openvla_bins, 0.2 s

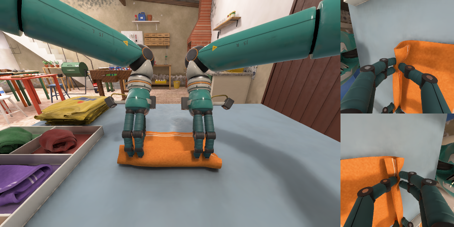R 74 91 294, -1 99 -14, -1 -14 -99, 3, tips 0 -9 143, 12 11 145, -12 10 145. L -80 87 294, -1 99 -14, 0 14 99, 3, tips 0 11 144, 12 -8 146, -12 -11 146. Base. Head 0 24. Camera 251, 0 -91 -41

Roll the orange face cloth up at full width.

128 125 129 122 127 128 0 128 128 128 128 128 128 128 128 128 128 125 129 121 128 127 0 128 128 128 128 128 128 128 128 128 128 128 128 128 128
